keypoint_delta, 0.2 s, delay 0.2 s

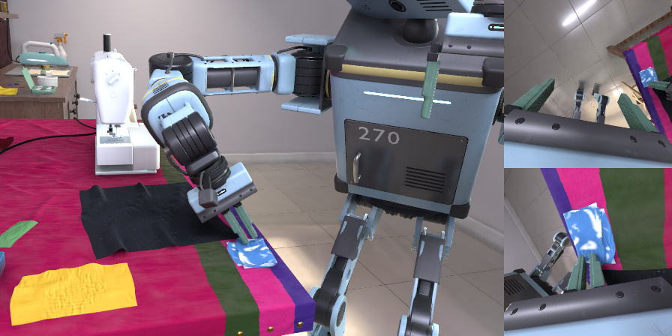R 17 350 730, 52 85 11, -83 53 -18, 8. L 294 79 555, 0 100 0, -90 0 44, 110. Camera 375, 2 29 96, 100 -7 0

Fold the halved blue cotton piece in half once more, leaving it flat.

R499508497496501502504496503 L500500500
